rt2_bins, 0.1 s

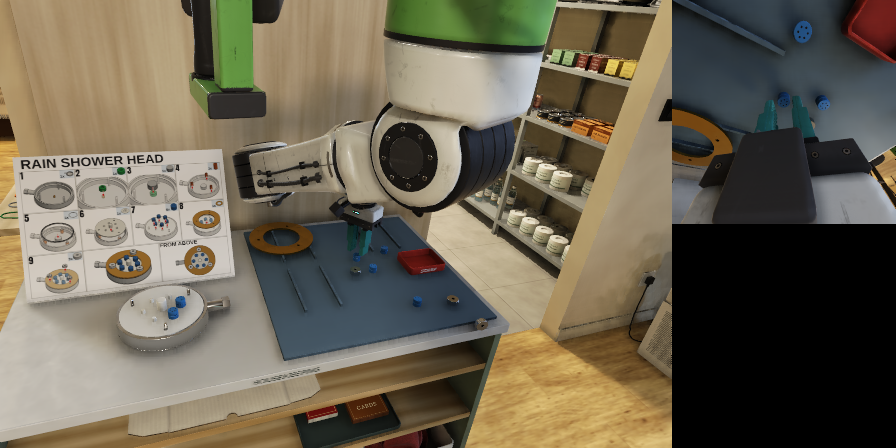R 812 -207 896, -1 0 -100, -88 -48 1, 25. Base. Camera -5 287 1463, 78 -41 -47, -43 -90 7

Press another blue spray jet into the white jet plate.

0 128 128 122 128 128 128 164 128 128 128
